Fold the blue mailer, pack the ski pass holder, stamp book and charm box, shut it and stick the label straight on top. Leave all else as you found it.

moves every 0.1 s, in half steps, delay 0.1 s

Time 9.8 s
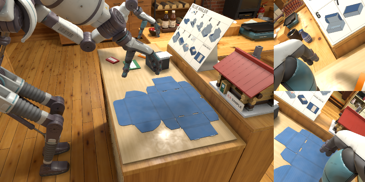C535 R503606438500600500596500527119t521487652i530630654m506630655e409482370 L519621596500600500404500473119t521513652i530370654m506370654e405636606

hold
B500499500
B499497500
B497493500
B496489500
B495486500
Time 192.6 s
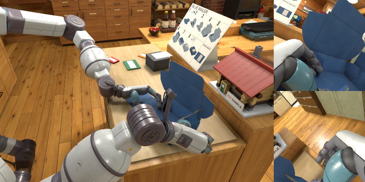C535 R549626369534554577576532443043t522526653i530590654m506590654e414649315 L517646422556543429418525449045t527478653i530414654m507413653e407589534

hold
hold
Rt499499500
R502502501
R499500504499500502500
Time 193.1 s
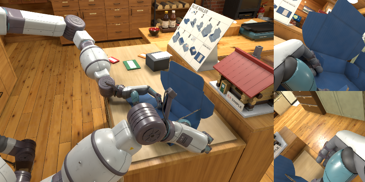C535 R549626369533555577576533444043t522526654i530590654m506590654e415649315 L517646422556543429418525449045t527478653i530414654m507413653e407589534

R498498507
R495494510499502504500t499498499
R491494513498502507500
R488496516496502507500
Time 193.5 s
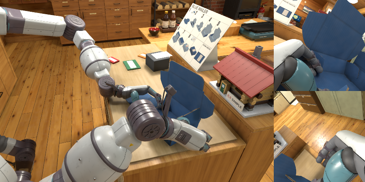C535 R547625371533556576575534443043t521526653i530590654m506590654e416649315 L517646422556543429418525449045t527478653i530414654m507413653e407589534

R491500517495504510500
R490502516493504511500
R490502516491504513500
R490504516491504513500
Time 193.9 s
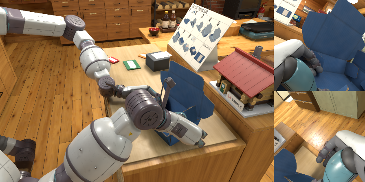C535 R544625374531561573571536440043t521526653i530590654m506590654e418648317 L517646422556543429418525449045t527478653i530414654m507413653e407589534

R493504517491504513500t500498501
R493508517491504513500t500497501
R492508515493504512500
R491512513493504512500
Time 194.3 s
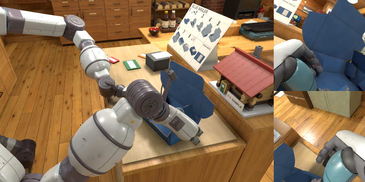C535 R542625377528568568565539435042t521527653i530590654m506590654e422646319 L517646422556543429418525449045t527478653i530414654m507413653e407589534

R492514515493504511500e512492505
R492516515493504511500t498496501
R494516514493504511500t498495501
R495518512493504511500
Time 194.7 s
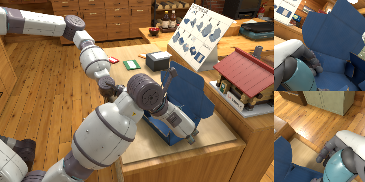C535 R540628379525572564560541431043t523527653i530590654m506590654e425644321 L517646422556543429418525449045t527478653i530414654m507413653e407588534

R495518512492504509500
R495518510494502508500t498496500
R498514507
R499510504499500502500
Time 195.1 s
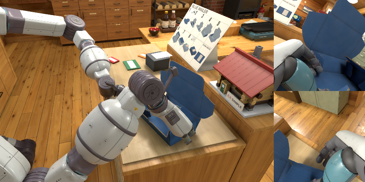C535 R538630381522576561556541428045t523525654i530590654m506590654e427643323 L517646422556543429418525449045t527478653i530414654m507413653e407589534

Rt497497499
Rt496498499
Rt496498500
Rt496499500
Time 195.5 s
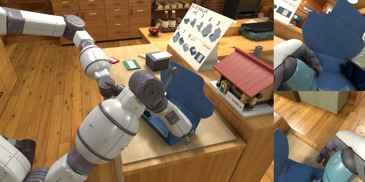C535 R538631381522577561555541428045t523524653i530590654m506590654e427644323 L517646422556543429418525449045t527478653i530414654m507413653e407589534

R504506501t496499500
Rt495499500
R505508496t496500500
R507510494t496501500
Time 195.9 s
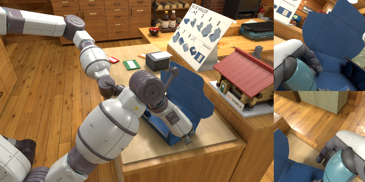C535 R538631381522577561555541428046t522524653i530590654m506590654e427643324 L517646422556543429418525449045t527478653i530414654m507413653e407589534

R508510493
R508508493t496503500
R510510491t496505500
R510510491
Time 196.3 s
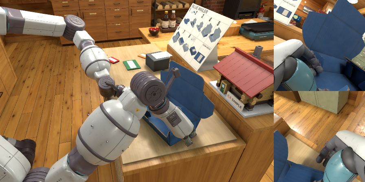C535 R539631379521577561556542428048t520522654i530590654m506590654e427643323 L517646422556543429418525449045t527478653i530414654m507413653e407589533

R510510491t498506499
R508510493t498507499
Rt499507499
Rt499506499
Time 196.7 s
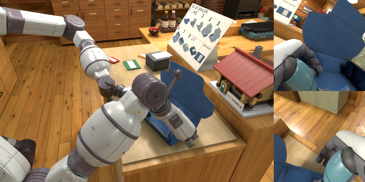C535 R540631378521576561556542428045t520525653i530590654m506590654e427643322 L517646422557543429418525449045t527478653i530414654m507413653e407589533

Rt499507499
hold
Rt499506499
R502506501t500505499
R501500502
R501494502
R502490501
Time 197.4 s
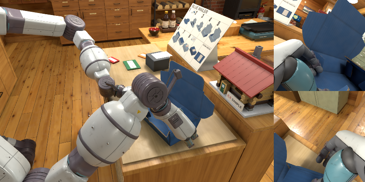C535 R540631378521577561556542428041t521528653i530590654m506590654e427643323 L517646422556543429418525449045t527478653i530414654m507413653e407589533

R504486501t499500500
R504484501t499497500
R505486496
R507488494t500495501
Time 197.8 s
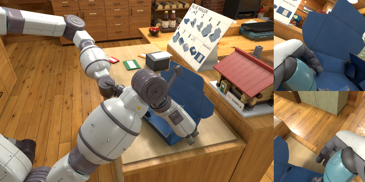C535 R540628378522577560556541428038t521531652i530590654m506590654e429642323 L517646422556543429418525449045t527478653i530414654m507413653e407589534

R512490490t500495501
R513494488
R514496485t500496501
R512498486
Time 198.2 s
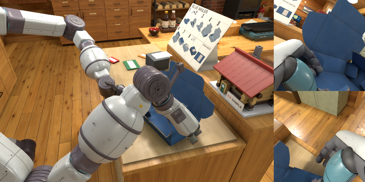C535 R542625376522577560556541428043t521527653i530590654m506590654e430640322 L517646422556543429418525449045t527478653i530414654m507413653e407589534

R509500489t501498500
R506502492t501499500
Re502496491
hold
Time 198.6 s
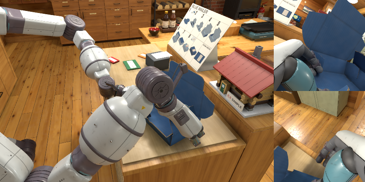C535 R543624374522577560556541428045t521524653i530590654m506590654e431639322 L517646422556543429418525449045t527478653i530414654m507413653e407589534

Rt501500500
Rt500501500
L502514499
L502510499
L502504501
L502498501
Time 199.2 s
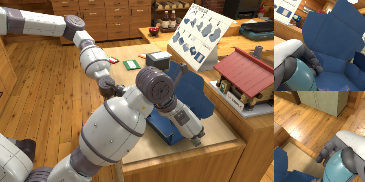C535 R543624374522577560556541428044t522525653i530590654m506590654e431639321 L517646422556543430418525449045t527478653i530414654m507413653e407588534

Rt499500500 L501494502
L499494502497500503500
L497496505493500504500
Rt499500500 L496496507490498507500t499501500
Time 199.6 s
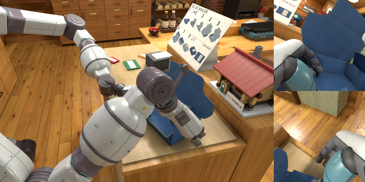C535 R543624374521577560556541428044t522526653i530590654m506590654e431639321 L517645422556543429417524449047t523481653i530414654m506412653e407587534

L493496512488496510500t500499500i500501500
L492494515486496510500t500498500i500502500m500501500
L489496518484498511500m500501500
L486498523484498511500
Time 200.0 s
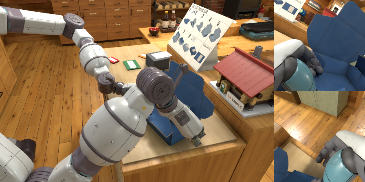C535 R543624374521577560556541428044t521526653i530590654m506590654e431639321 L516643425555540426417513445046t522480653i530416653m506412654e403587537

L485500525487498512500t500502500i500499500m500499500
L484498524490500509500t500504500i500497500
L487496519493502506500t500505501i500497501m500498501
L493498511i500497501
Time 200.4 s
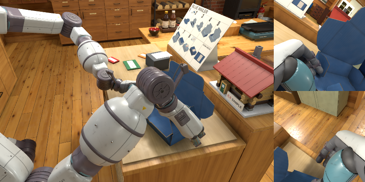C535 R543624374521577560556541428044t521526653i530590654m506590654e431639321 L512643430552537423417502444048t522482653i530414653m506412654e399586542

L499500504499500502500t500499500i500501500m500501500
Rt500500499 Lt500495500i500496500m500498500
Lt500492500
L500500500t500497500m500497500
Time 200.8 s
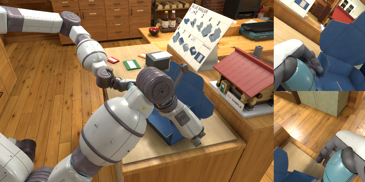C535 R543624374521577560556541428044t521526653i530590654m506590654e431639321 L512643431552537423417500444050t522482653i530413654m506411654e398585542

Rt500499500 Lt500515502i500483500m500483500
Lt498540496i500456493m500463496
Rt500499501 Lt502551487i500444485m500444485
Lt501543481m500458486
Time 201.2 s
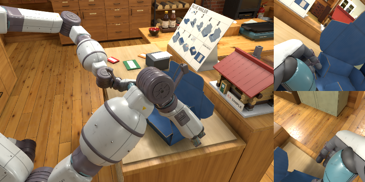C535 R543624374522577560556541428043t521526652i530590654m506590654e431639321 L512643431552537423417500444081t521494655i530392654m506393654e398585542

Rt501499501 Lt499524485i500477489m500477490
Lt499510491i500490494m500489494
hold
hold
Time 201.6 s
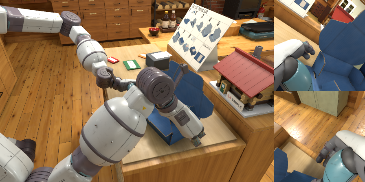C535 R543624374521577560556541428044t522525653i530590654m506590654e431639321 L512643431552537423417500444119t521538636i530347638m506349639e398585542

Lt500500499
hold
hold
Rt499500500
hold
hold
hold
Rt499500500
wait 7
Rt500500499
hold
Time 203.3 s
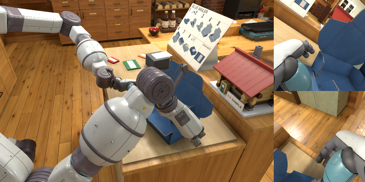C535 R543624374521577560556541428044t521526653i530590654m506590654e431639321 L512643431552537423417500444119t522538635i530346637m506346638e398585542

hold
hold
hold
hold
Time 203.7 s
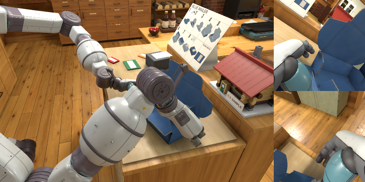C535 R543625374521577560556541428043t521526652i530590654m506590654e431639321 L512643431552537423417500444119t522538635i530346637m506346638e398585542

Rt500500501 Lt500502499i500498498m500498498
Lt500506496i500495495m500494495
Lt500506495i500495494m500494494
Lt500505496
Rt500499500 Li500498498
hold
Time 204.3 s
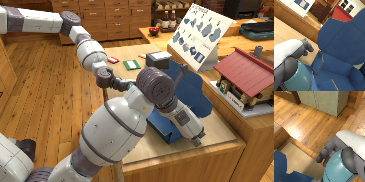C535 R543624374521577560556541428043t521526653i530590654m506590654e431639321 L512643431552537423417500444119t521543631i530341631m505340632e398585542

hold
L503502497
L506502492
Rt500499500 L511504488500502500500e514498490
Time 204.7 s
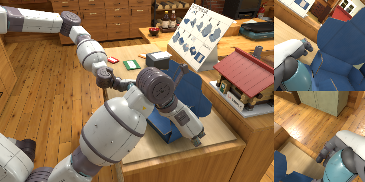C535 R543624374522577560556541428044t521526653i530590654m506590654e431639321 L512643430552537423417500444119t521545630i530340630m505340631e399586542

L514504485e517498487
L516502485500502500500e517500487
L514502483500502500500e515500487
L511502488500502500500
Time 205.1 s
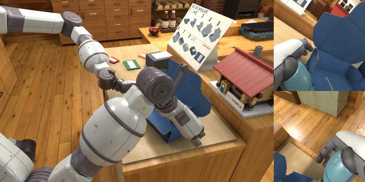C535 R543625374522577560556541428044t521525653i530590654m506590654e431639321 L515644428551537422416500445119t521545630i530340630m505340631e402585540

L508500491
hold
L501500498
hold
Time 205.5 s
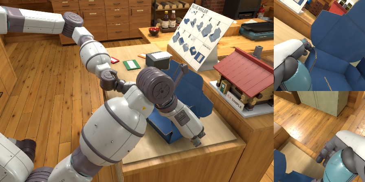C535 R543625374522577560556541428044t521526653i530590654m506590654e431639321 L516644426550537422416500446119t521545630i530340630m505340631e403585538

hold
Lt500496503i500504504m500503504
Lt500493507i500507507m500507507
Lt500489510i500510509m500510509
Lt500489510i500499499m500511510
Lt500489508m500511509
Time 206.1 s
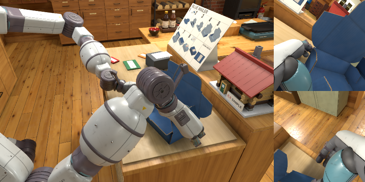C535 R543625374522577560556541428044t521526653i530590654m506590654e431639321 L516644426550537422416500446119t521539635i530346636m505346638e403585538

Lt500490507i500495495m500511509
Lt500492504m500512507
Lt500497502i500502501m500502500
Lt500501499i500506504m500502499
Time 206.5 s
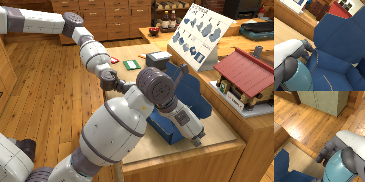C535 R543625374521577560556541428044t521526653i530590654m506590654e431639321 L516644426550537422416500446119t521528644i530342633m505358649e403585538

Lt501495502i499511506m500503499
Lt501487505i499515508m500509502
Rt500500501 Lt500484505
Lt500486505i500509505m500509503
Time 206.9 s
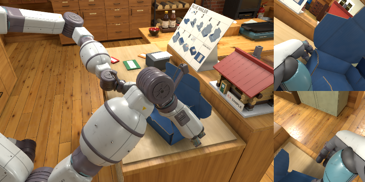C535 R543625374521577560556541428044t521525653i530590654m506590654e431639321 L516644426550537422416500446119t522524646i529353639m505361648e403585538

Lt499490503i500506504m500509503
Lt499491503i500506504m500510503
Rt500500499 Lt500490502i500507504m500511503
Lt500487503i500508504m500512504
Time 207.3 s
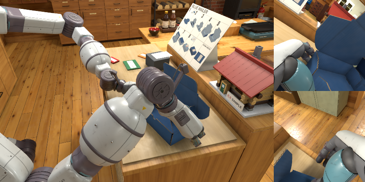C535 R543624374521577560556541428044t521526654i530590654m506590654e431639321 L516644426550537422416500446119t522517648i529360643m505364650e403585538

Lt500486503m500513504
Lt499484504i500507504
Lm500514503
Lt498483503i500507503
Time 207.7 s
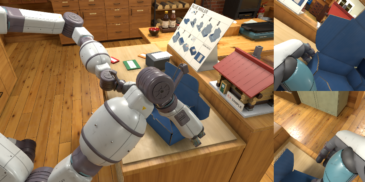C535 R543624374522577560556541428043t522526653i530590654m506590654e431639321 L516644426550537422416501446119t522516649i529363646m506365652e403586538

Lt499482503i500508503m500515503
Rt499499500
Rt499498500 Lt499484503m500517503
hold
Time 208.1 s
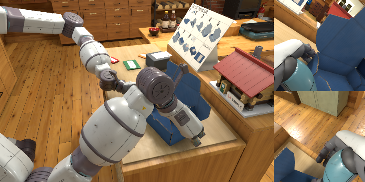C535 R543624374522577560556541428043t522527653i530590654m506590654e431639321 L516644426550537422416501446119t522514650i530364647m506365653e403586538

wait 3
R499502504500502500500t500498501
R496504507498504501500
R493508512498504501500
R494510514500504500500t500497500
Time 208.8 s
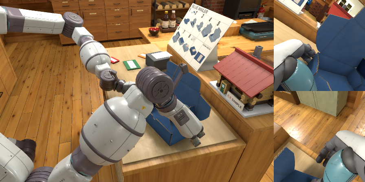C535 R543625374522577560554541427043t521526653i530590654m506590654e431639321 L516644426550537422416501446119t522515650i530365648m506365653e403586538

R494510514
R491508513
R489508514
R490510516
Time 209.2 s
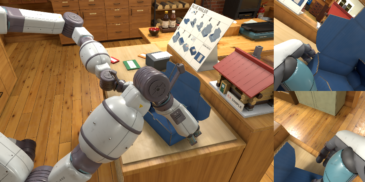C535 R541626377523577559553541426044t522526653i530590654m506590654e430641323 L516644426550537422416501446119t522515650i530365648m506365653e403586538

R492512515
R494512514
R495514512498502501500 Lt500483503i499505502
R495514512t498497500
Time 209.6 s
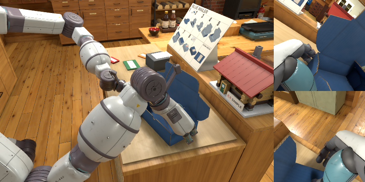C535 R540628379523577559553541426044t522526653i530590654m506590654e429642324 L516644426550537422416501446119t522515650i530365648m506365653e403586538

R495516510498502501500
R494516508
R495514506496500501500
R499510502
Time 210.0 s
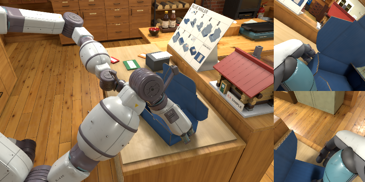C535 R538631381524578558552541425045t522524653i530590654m506590654e427644325 L516644426550537422416501446119t522514650i530364648m506365653e403586538

R501506502496500501500t498500501
hold
hold
R500504500t499501500
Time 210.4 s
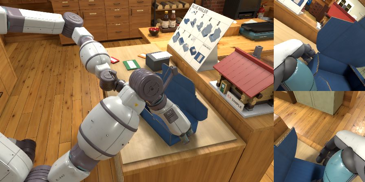C535 R538632382523579557552539424046t521524654i530590654m506590654e428643325 L516644426550537422416501446119t522514650i530364648m506365653e403586538

Lt500485502i499503501m499514502
R502506499498500499500t499501499 Lt500491502i499500500m499512502
R502508501496502499500t499502499 Lt500495501i500497499m499510502
R502512501492504500500 Lt500498500i500497499
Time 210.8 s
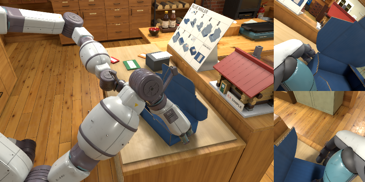C535 R538632382524579556552538424046t521524654i530590654m506590654e428643325 L516644426550537422416501446119t522514650i530363647m506365653e403586538

R503514503489504499500 Lt501500500i500497499m500509502
R503516503489502497500t500503499 Lt500502499i500500501m499508502
R501516504488500495500 Lt500502499i500500501
R501518504486500496500t501503500 Lt500502499i500501500
